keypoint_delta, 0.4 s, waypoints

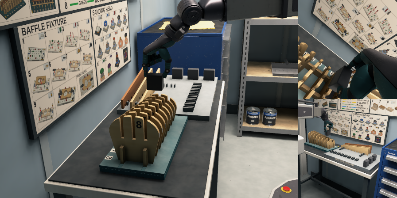R 10 304 1022, 0 100 1, -96 0 26, 25, tips 15 16 121, 15 80 123, 7 33 70, -8 29 64, -17 31 57. Base. Camera 518, -1 36 93, 100 4 0

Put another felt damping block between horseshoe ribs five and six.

R465502369486500503515500496t500514498i502486500m500500500r500500499l502500500 B500500500
